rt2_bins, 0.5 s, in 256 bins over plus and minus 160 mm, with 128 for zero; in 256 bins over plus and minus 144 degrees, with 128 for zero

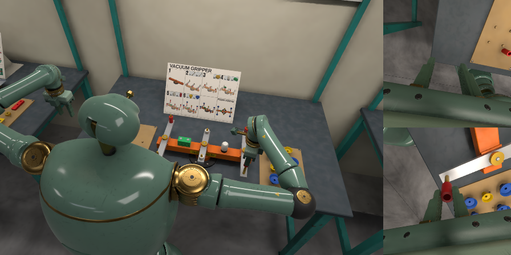R 330 -438 187, 0 -1 -100, 98 -18 0, 20. L 390 402 242, 0 0 -100, -1 -100 0, 45. Base. Camera -317 -293 1019, 68 11 -72, 18 -98 3

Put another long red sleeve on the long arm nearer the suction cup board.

0 128 128 109 128 128 128 230 128 128 128 128 128 128 151 128 128 128
